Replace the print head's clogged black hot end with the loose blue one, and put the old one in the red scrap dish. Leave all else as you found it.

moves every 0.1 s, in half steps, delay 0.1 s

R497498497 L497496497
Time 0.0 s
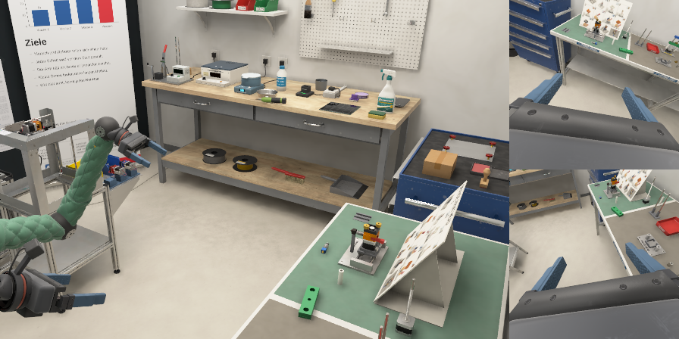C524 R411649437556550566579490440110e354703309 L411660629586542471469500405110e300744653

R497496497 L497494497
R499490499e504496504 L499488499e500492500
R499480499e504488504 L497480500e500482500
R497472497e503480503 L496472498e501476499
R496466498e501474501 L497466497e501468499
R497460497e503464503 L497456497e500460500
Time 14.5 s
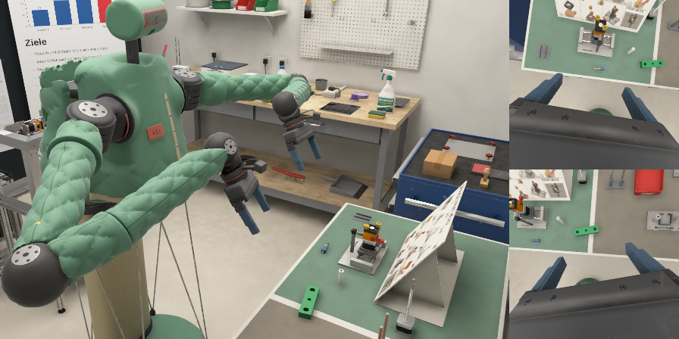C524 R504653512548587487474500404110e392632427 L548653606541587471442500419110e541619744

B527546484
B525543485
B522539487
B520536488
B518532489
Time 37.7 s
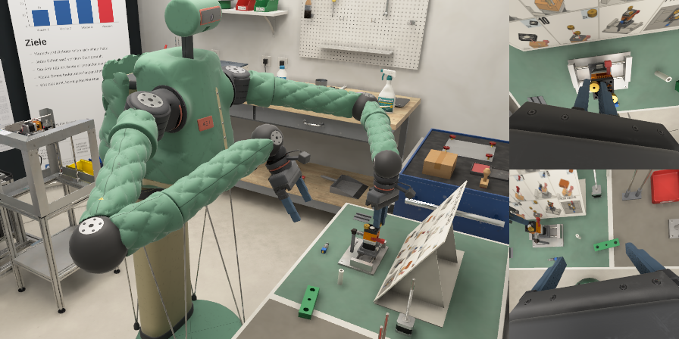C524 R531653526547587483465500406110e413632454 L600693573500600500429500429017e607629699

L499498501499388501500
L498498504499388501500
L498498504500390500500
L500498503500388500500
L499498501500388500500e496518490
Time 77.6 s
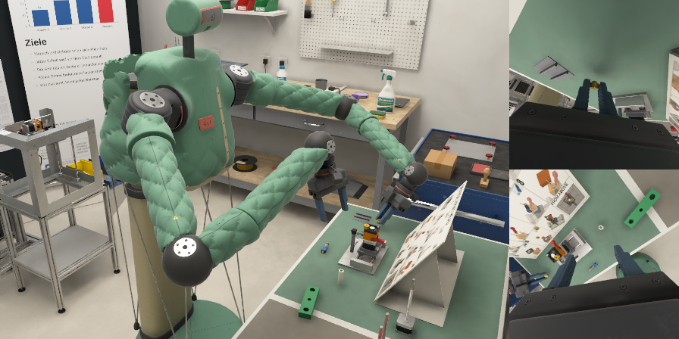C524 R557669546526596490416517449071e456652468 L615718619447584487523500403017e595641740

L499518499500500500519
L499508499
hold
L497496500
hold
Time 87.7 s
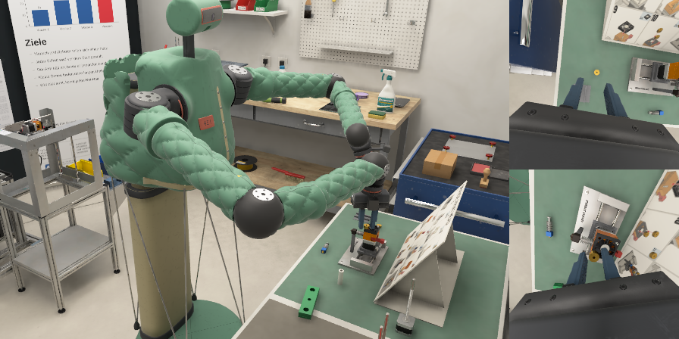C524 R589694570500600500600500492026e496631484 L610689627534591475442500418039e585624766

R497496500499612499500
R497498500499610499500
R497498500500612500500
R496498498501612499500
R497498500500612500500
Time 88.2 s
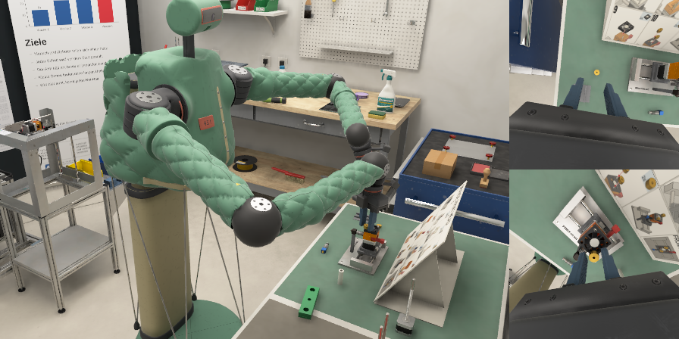C524 R589694570500600500542500409026e495638485 L610689627534591475442500418039e585624766

R497496500500612500500
R497498500499612499500
R496498498499612499500
R497498500500612500500e504528513
R497496500500610500500
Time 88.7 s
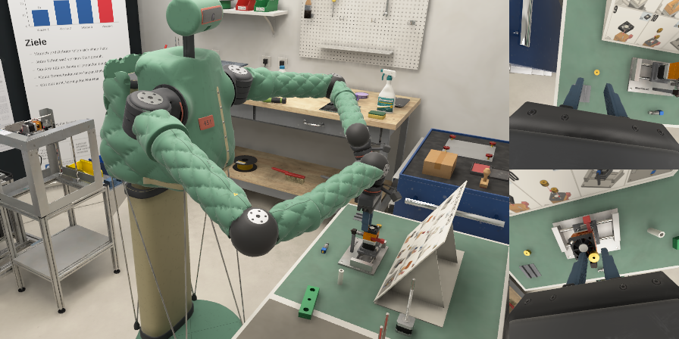C524 R589694570500600500442500419026e493646487 L610689627534591475442500418039e585624766

R497496500500610500500
R497498500500610500500
R499498499500612500500
R497498500500612500500
R496498498500602500473
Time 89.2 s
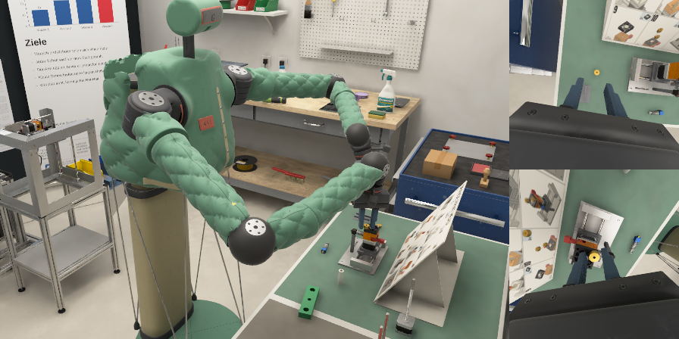C524 R589694570500600500400500507026e492654489 L610689627534591475442500418039e585624766

R497498500500564500500
R497498500500524500500
hold
R497496500
hold
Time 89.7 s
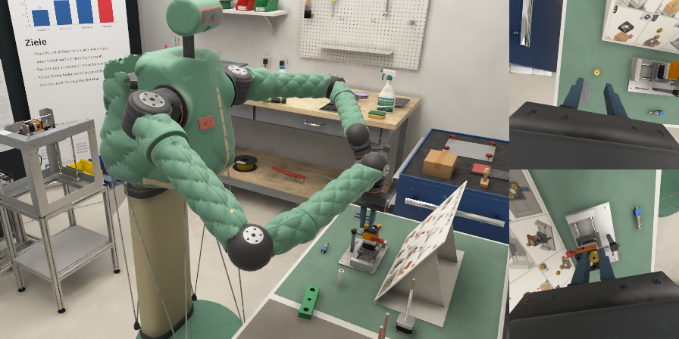C524 R589694570500600500416500555016e492659491 L610689627535591475442500418039e585624766

hold
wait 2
R497496500500454500504
R497496500500408500500
R497496500500388500500
R497496500500388500500
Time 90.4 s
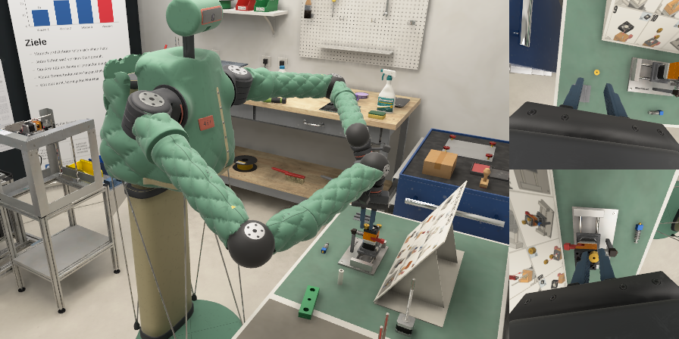C524 R589694570500600500401500513017e492656490 L610689627535591475442500418039e585624766

R497496500500390500500
R497496500500388500500
R496496498500388500500
R496496498500388500500
R496496498500386500500
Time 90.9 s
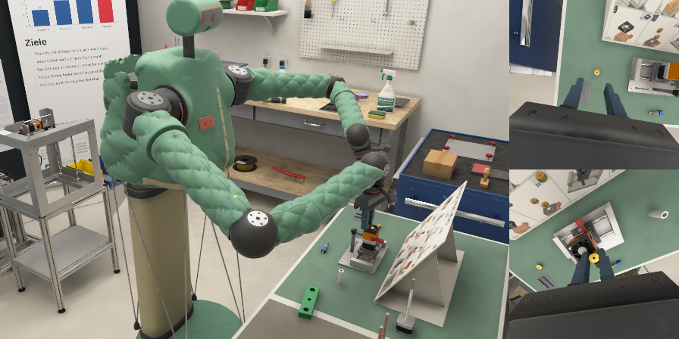C524 R589694570500600500438500422017e494646487 L610689627534591475442500418039e585624766

R497496500500390500500
R497496500500388500500
R496496498500390500500
R496496498500388500500
R496496498500388500500
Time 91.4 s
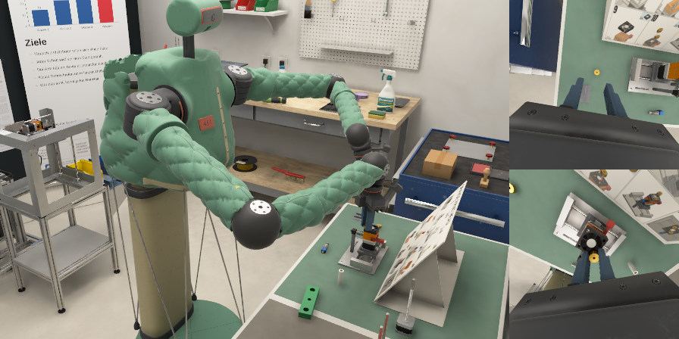C524 R589694570500600500536500407017e495639485 L610689627534591475442500418039e585624766

R497496500500388500500
R497496500500388500500
R497496500500386500500
R497496500500388500500
R497496500500386500500
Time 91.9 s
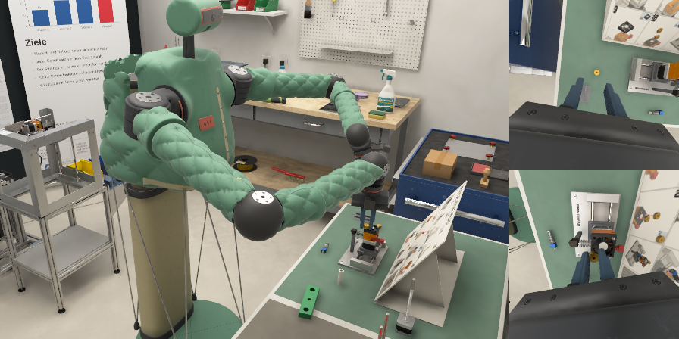C524 R589694570500600500599500485017e496632484 L610689627535591475442500418039e585624766

R499496499500390500500
R497496500500388500500
R497496500500388500500
R497496500500388500500
R497496500500388500500
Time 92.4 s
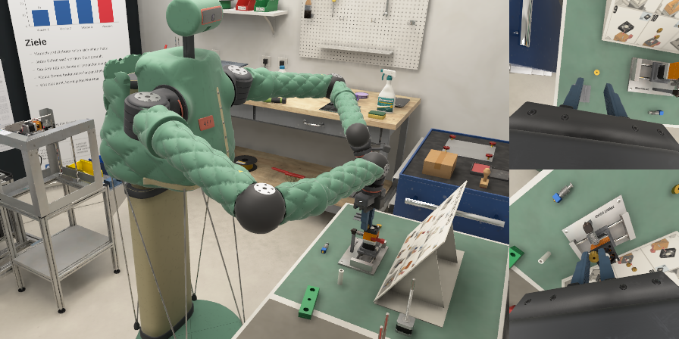C524 R589694570500600500564500577017e497627484 L610689627534591475442500418039e585624766

R497496500500388500500e511482506
R497496500500388500500
R497496500500390500500
R497496500500398500510
R497496500500434500500
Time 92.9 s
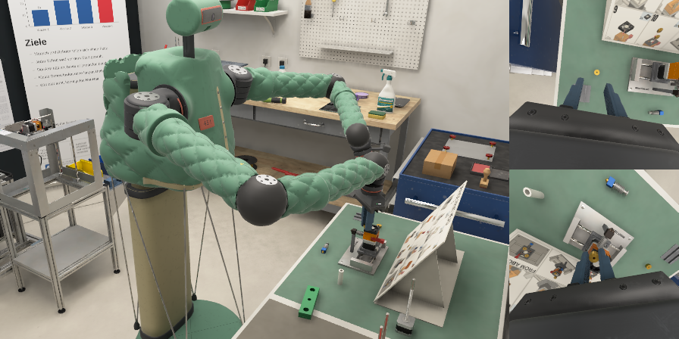C524 R589694570500600500466500594017e498621484 L610689627534591475442500418039e585624766

hold
hold
R496498498500508500500
R496498498500546500500
R499498499500586500500
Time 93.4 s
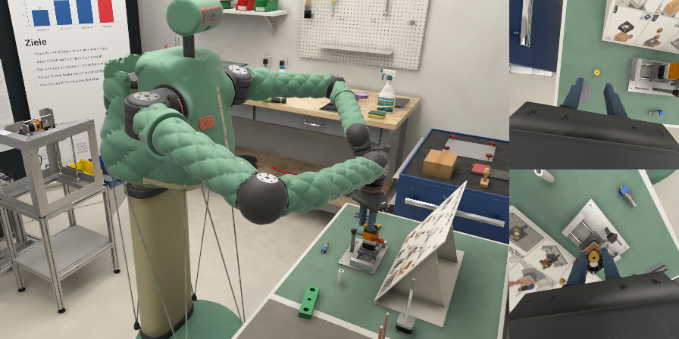C524 R589694570500600500454500589027e498621484 L610689627534591475442500418039e585624766

R499496499500606500500
R497498500500612500500
R497498500499610499500
R497498500499610499500
R496496501501612499500
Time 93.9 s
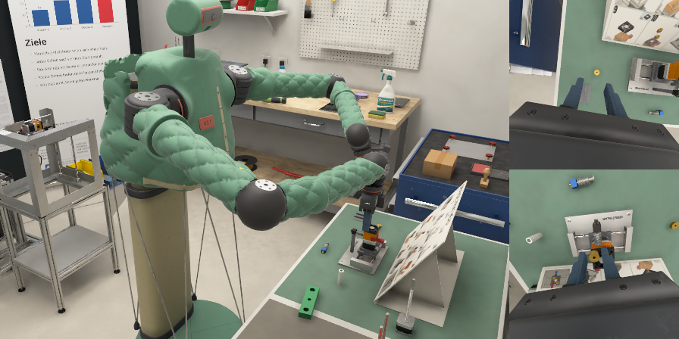C524 R589694570500600499549501587027e497625484 L610689627534591475442500418039e585624766

R497496500501614499500e503520506
R496498498500612500500
R497498500500612500500
R497498500500612500500
R497496500500612500500
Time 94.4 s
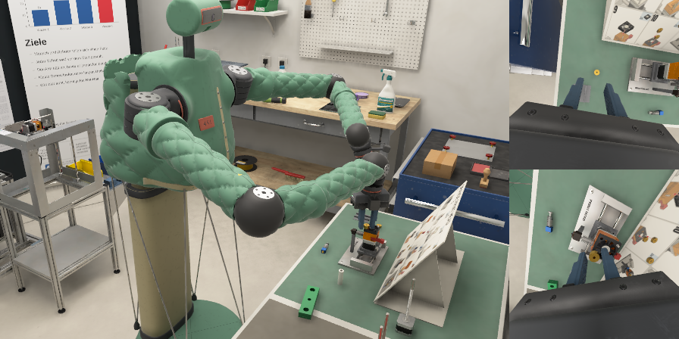C524 R589694570500600500600500501027e496629484 L610689627534591475442500418039e585624766

R497498500499612499500
R497496500499610499500
R497498500501610499500
R497498500501610499500
R497496500500612500500
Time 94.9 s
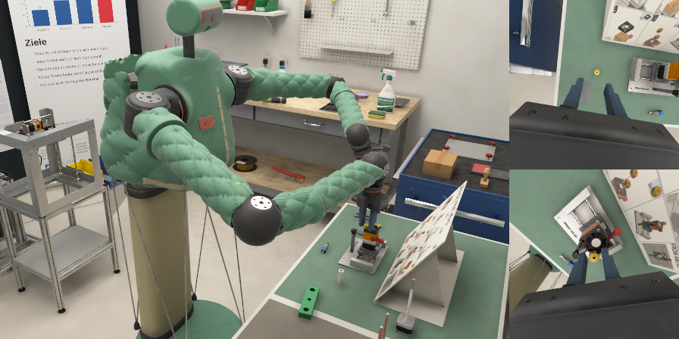C524 R589694570500600500552500414027e495636485 L610689627534591475442500418039e585624766

R497498500500612500500
R497498500500614500500
R497498500500610500500
R497496500500610500500
R496496498500614500500
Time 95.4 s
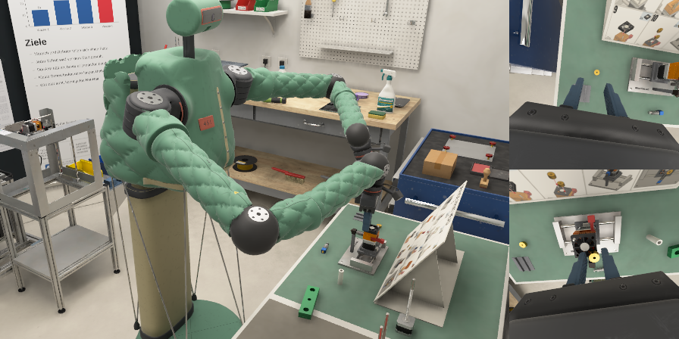C524 R589694570500600500452500412027e494643486 L610689627534591475442500418039e585624766

R496498498500612500500
R497498500500610500500e505526514
R497498500500614500500
R499496499500610500495
R497498500500610500500
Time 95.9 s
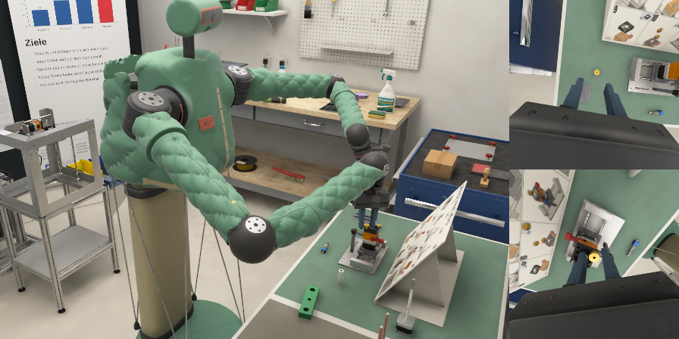C524 R589694570500600500400500498027e493651488 L610689627534591475442500418039e585624766

R497498500500602500500
R497498500500566500495
R497498500500524500500
R497498500500502500495
hold
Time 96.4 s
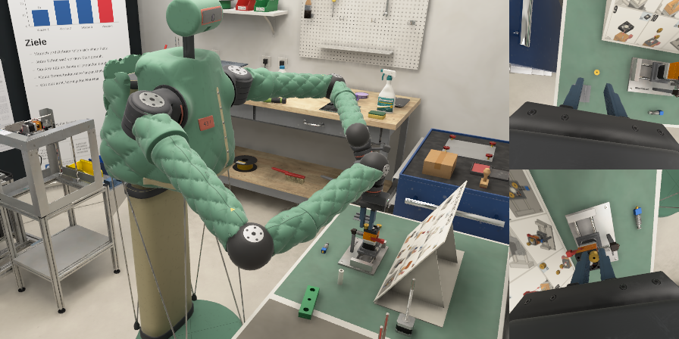C524 R589694570500600500416500554017e492658491 L610689627535591475442500418039e585624766

R497496500500500500495
R497496500500500500504
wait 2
R497498500500454500500
R497498500500408500500
R497498500500390500500
R497496500499390499500
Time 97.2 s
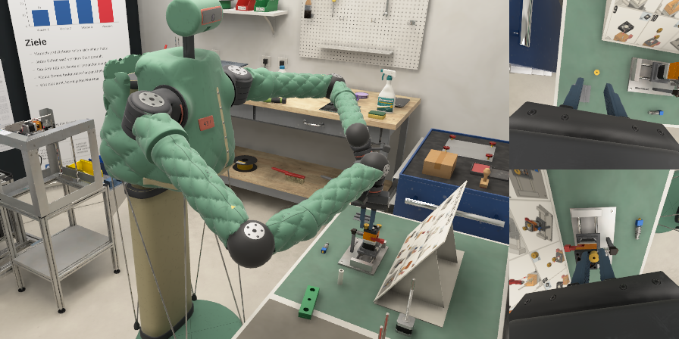C524 R589694570500600500403500523017e492654490 L610689627535591475442500418039e585624766

R497496500499388499500
R497498500500390500500
R496498498500390500500
R496496498500390500500
R496496498500390500500
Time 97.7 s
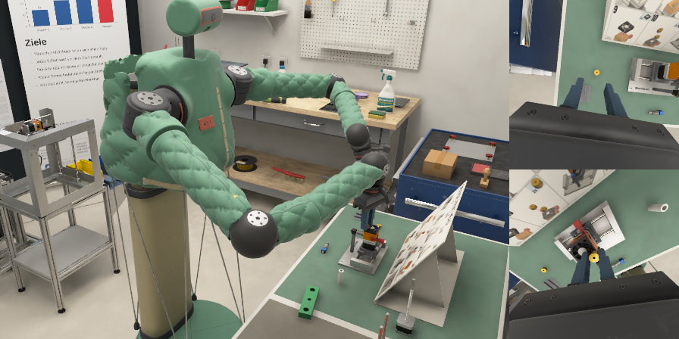C524 R589694570500600500431500428017e494645487 L610689627534591475442500418039e585624766

R497496500500388500500
R497496500499388499500
R497496500500386500500
R496496498500388500500
R496496498500390500500
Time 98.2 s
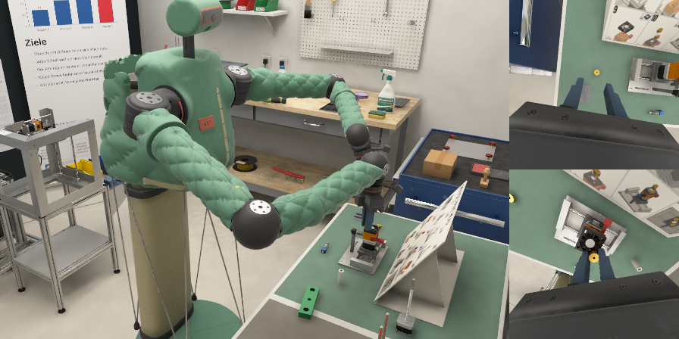C524 R589694570500600500527500404017e495638485 L610689627535591475442500418039e585624766

R497496500500390500500
R497496500500390500500
R497496500500390500500
R497496500500388500500
R497496500500388500500
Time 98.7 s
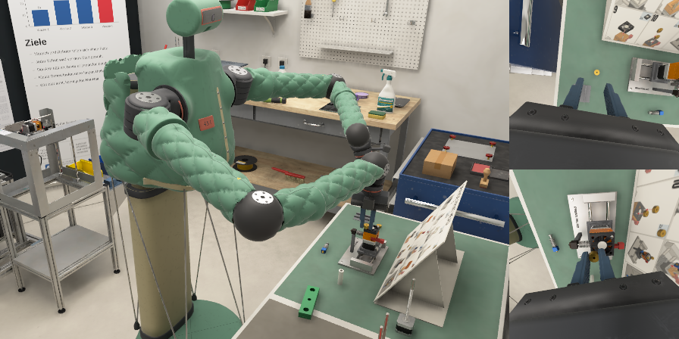C524 R589694570500600500597500475017e496632484 L610689627535591475442500418039e585624766

R496496498500388500500
R496496498500390500500
R497496500500388500500e510482505
R497496500500388500500
R497496500500390500500
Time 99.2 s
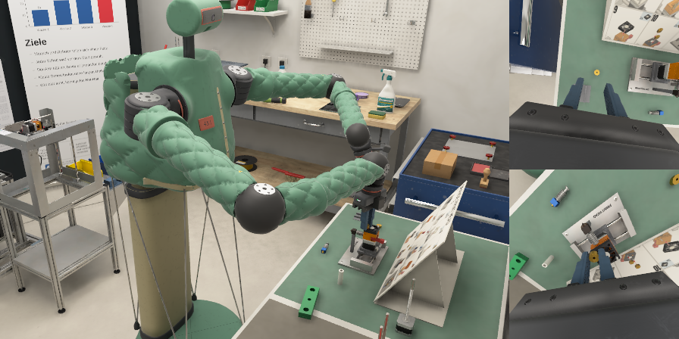C524 R589694570500600500570500571017e497626484 L610689627534591475442500418039e585624766

R497496500500390500500
R497496500500390500500
R497496500500390500500
R497498500500396500510
R497498500500434500500
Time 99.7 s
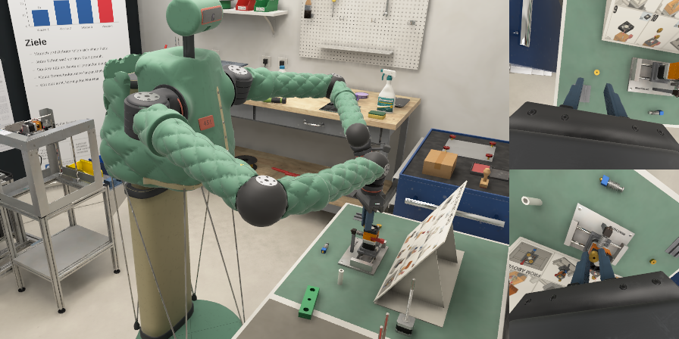C524 R589694570500600500476500597017e498622484 L610689627534591475442500418039e585624766

hold
hold
R499496499500508500500
R497496497500544500500
R496496498500586497500
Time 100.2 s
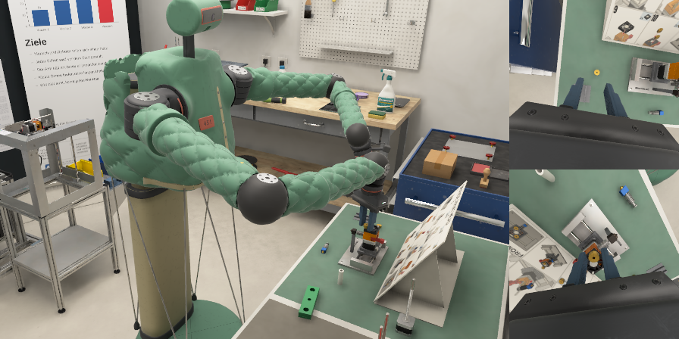C524 R589694570500600500450500587027e498621484 L610689627534591475442500418039e585624766

R497498500500608497500e507512507
R497498500500610500500
R497496500500610500500
R497498500500614500500
R497496500501614499500
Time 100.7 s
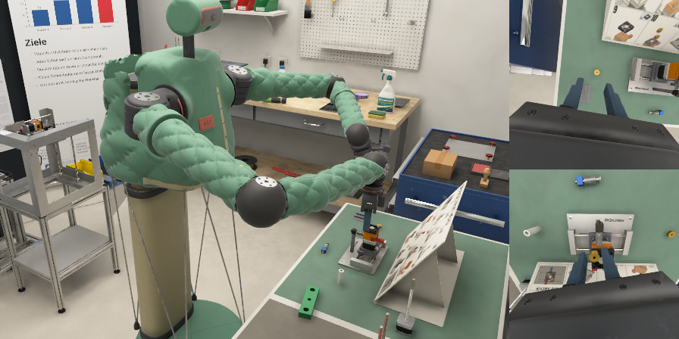C524 R589694570500600499539501592027e497623484 L610689627534591475442500418039e585624766

R497496500501610499500
R497498500500612500500
R497498500500612500500
R497498500500612500500
R497496500500612500500
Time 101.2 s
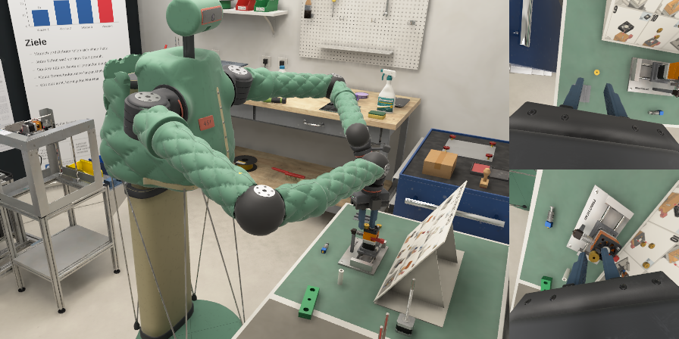C524 R589694570500600500599500512027e497629484 L610689627534591475442500418039e585624766

R496498501500612500500
R496496498499610499500
R496498498499612499500
R497498500500610500500
R497496500501610499500
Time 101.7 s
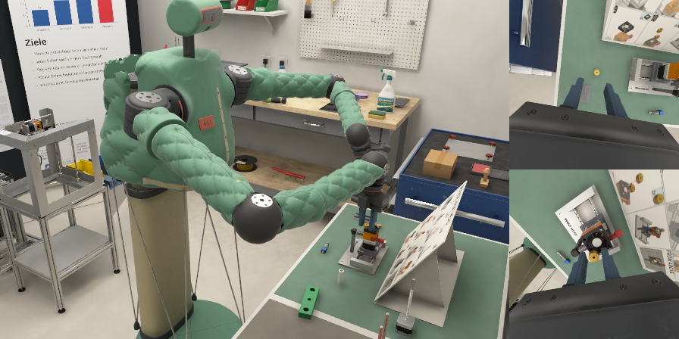C524 R589694570500600500560500420027e495635485 L610689627534591475442500418039e585624766

R497498500499614499500
R497498500500612500500
R497498500500610500500
R497498500500612500500
R497496500500610500500
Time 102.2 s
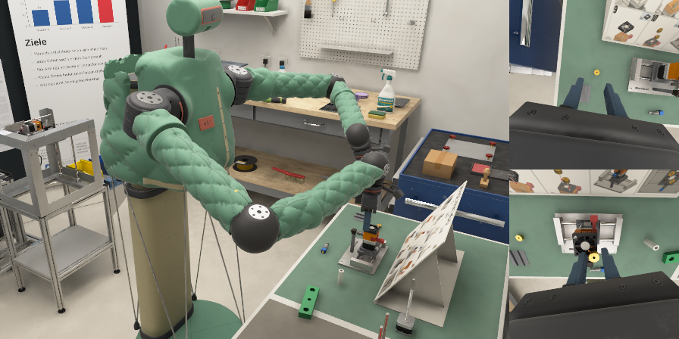C524 R589694570500600500461500408027e494643486 L610689627534591475442500418039e585624766

R497496500500612500500
R497498497499612499500
R497498500499614499500e502530514
R497498500500610500495
R497498500500610500500
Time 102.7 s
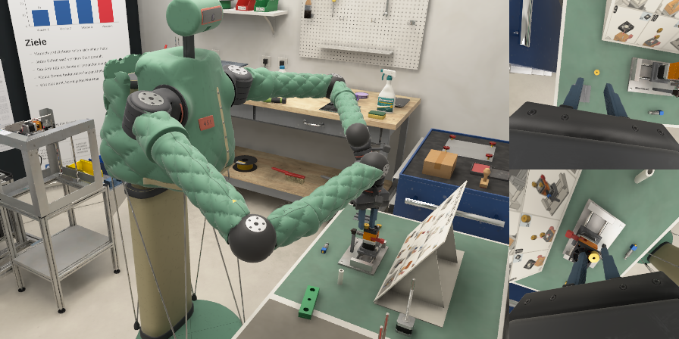C524 R589694570500600500401500487027e493651488 L610689627534591475442500418039e585624766

R497498500500602500500
R497496500500564500495
hold
R497498500500502500495
hold
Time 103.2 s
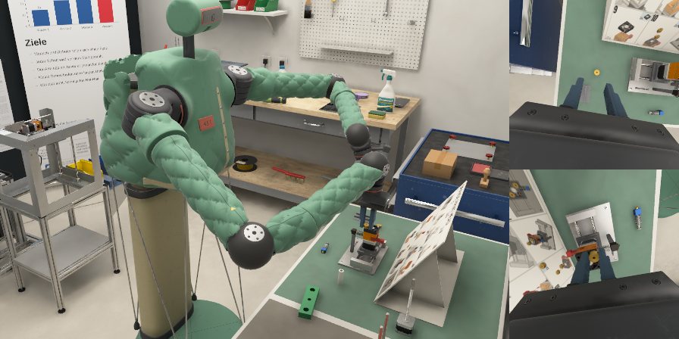C524 R589694570500600500416500554017e492657491 L610689627534591475442500418039e585624766

R497498500500500500495
R497498500500500500504
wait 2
R497498500500454500500
R497498500500408500500
R497498500500392500500
R497498500500392500500
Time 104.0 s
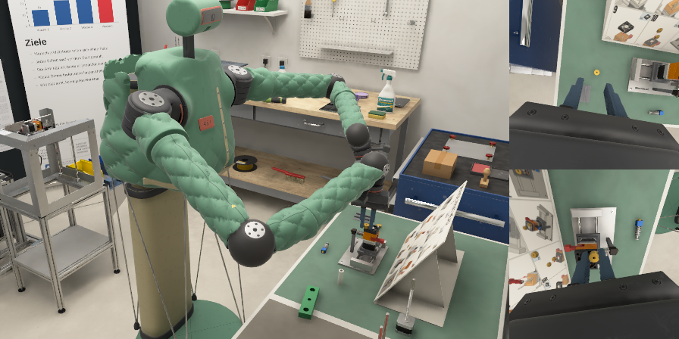C524 R589694570500600500403500523017e493654489 L610689627535591475442500418039e585624766

R497498500500390500500
R497498500500388500500
R497498500500390500500
R497498500500390500500
R496498498500386500500
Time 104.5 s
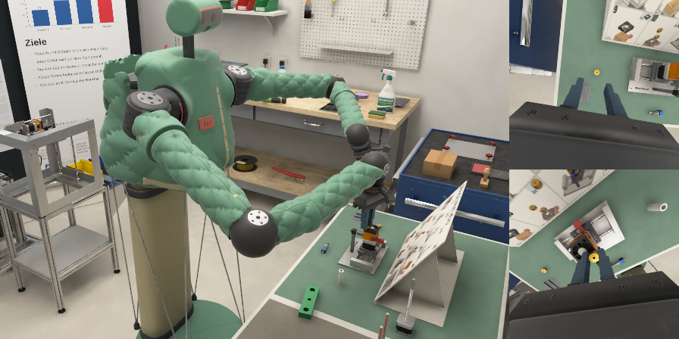C524 R589694570500600500430500429017e494645487 L610689627534591475442500418039e585624766

R496498498501386499500
R497498500500388500500
R497496500500388500500
R497496500500388500500
R496498498500388500500
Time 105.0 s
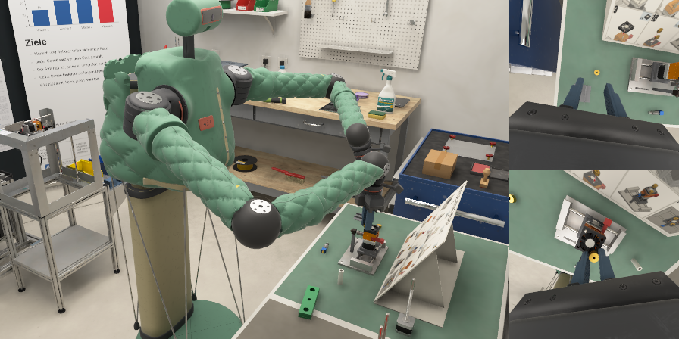C524 R589694570500600500527500404017e495638485 L610689627534591475442500418039e585624766

R497496500500388500500
R497496500500388500500
R497496500500388500500
R496498498500386500500e511476503
R496496498500388500500
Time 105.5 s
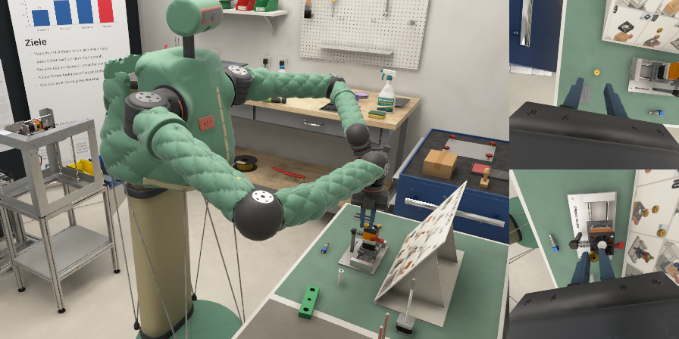C524 R589694570500600500597500474017e496631484 L610689627534591475442500418039e585624766

R497496500500388500500
R497496500500390500500
R497496500500388500500
R497496500500390500500
R497496500500388500500
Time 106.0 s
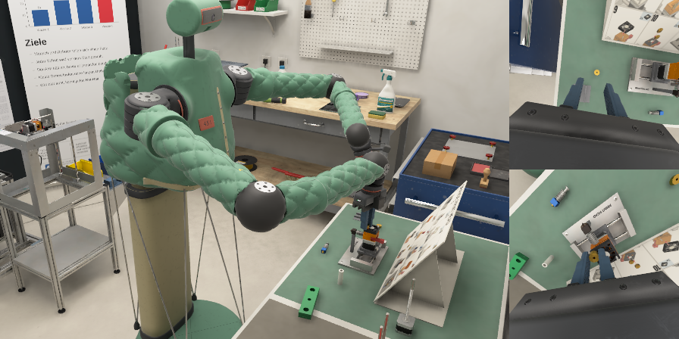C524 R589694570500600500570500571017e497625484 L610689627534591475442500418039e585624766

R499496499500390500500
R499496499500390500500
R497498500500390500500
R497498500500398500510
R497498500500434500500
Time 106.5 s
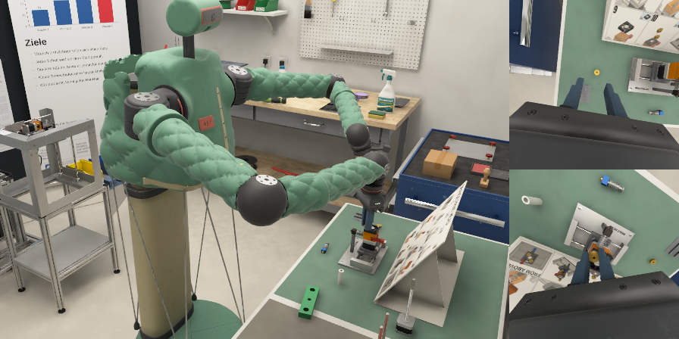C524 R589694570500600500475500597017e498621484 L610689627534591475442500418039e585624766

R497498500500478500500
hold
R496496498500508500500
R496496498500546500500
R497496500500586500500
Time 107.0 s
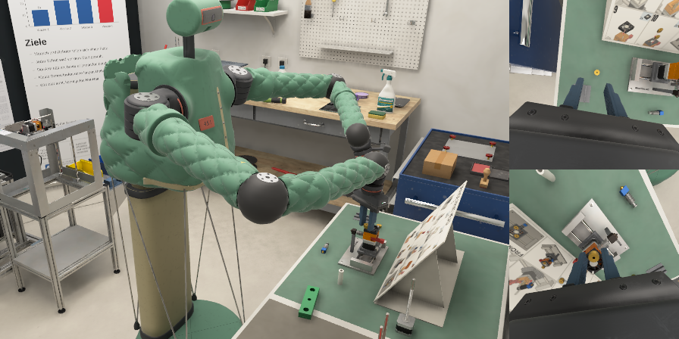C524 R589694570500600500450500587027e498620484 L610689627534591475442500418039e585624766

R497498500499606499500
R497498500499610499500e507514507
R497498500501614499500
R497496500501612499500
R496498498500614500500
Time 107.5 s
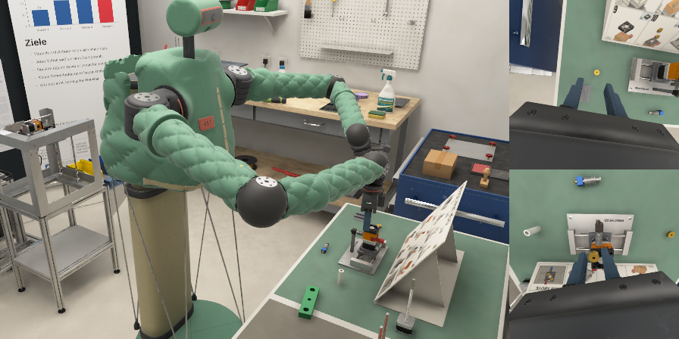C524 R589694570500600500539500592027e497623484 L610689627534591475442500418039e585625766

R497496500500612500500
R497496500501610499500
R497498500500610500500
R497498500500612500500
R497496500499610499500
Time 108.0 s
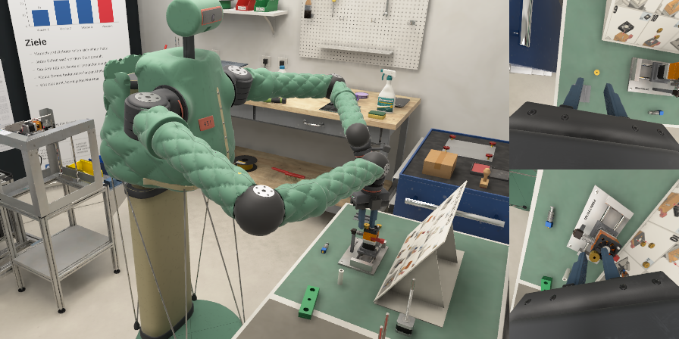C524 R589694570500600500599500512027e496629484 L610689627534591475442500418039e585624766

R496498498500612500500
R497498500500612500500
R497496500499614499500
R497498500499612499500
R497498500501612499500
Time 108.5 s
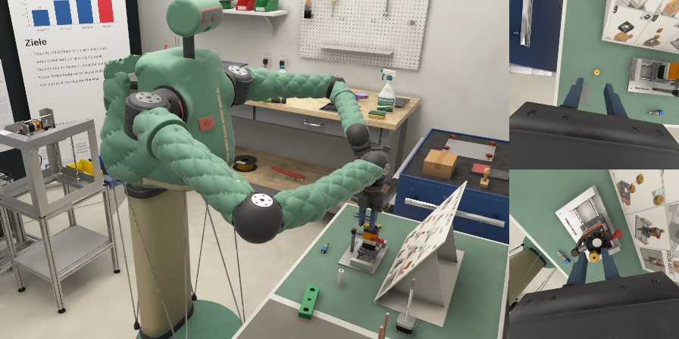C524 R589693570500600500561500421027e496635485 L610689627534591475442500418039e585624766

R497498500501614499500
R497498500500614500500e501526510
R497496500500612500500
R497496500500610500500
R497498500500610500500
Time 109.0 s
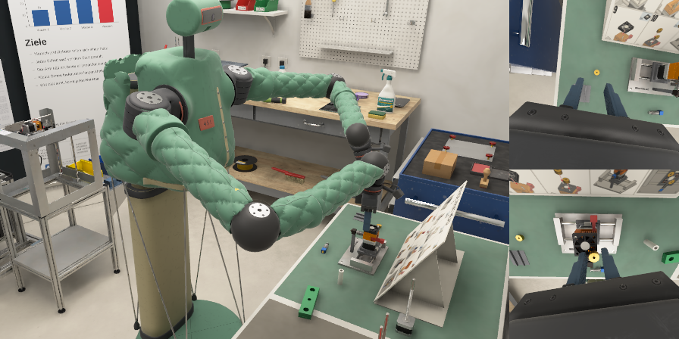C524 R589693570500600500462500408027e494641486 L610689627535591475442500418039e585624766

R497498500500612500500
R497498500500612500500
R496498498500614500500
R496498498500614500495
R499496499500610500500
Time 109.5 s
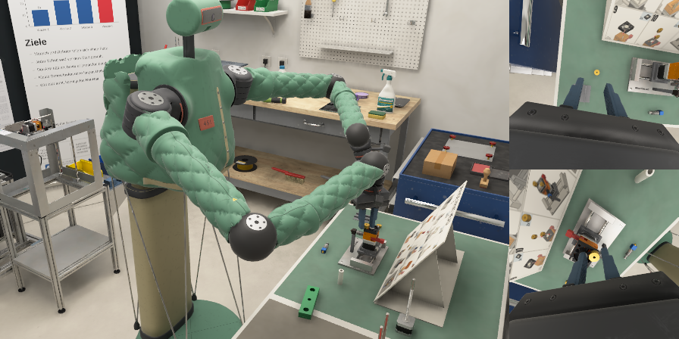C524 R589694570500600500401500487027e493650488 L610689627534591475442500418039e585624766

R497498500500602500500
R497498500500564500495
R497498500500524500500
R497498500500504500495
hold
